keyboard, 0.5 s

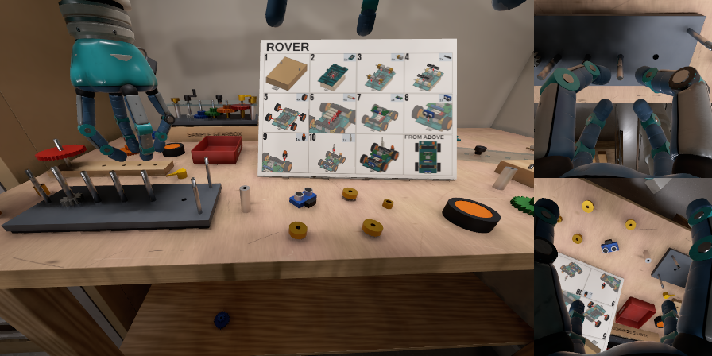R 76 -45 176, 0 100 0, -94 0 33, 126, tips 0 -73 123, 72 0 123, 0 72 123, -72 0 123. L -184 96 262, 0 100 -4, 68 3 74, 34, tips 0 24 123, 24 0 123, 0 -24 123, -24 0 123. Base. Head 19 29. Camera 202, 0 48 88, 100 0 0

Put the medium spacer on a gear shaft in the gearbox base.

L> a44 r6 w8 i1
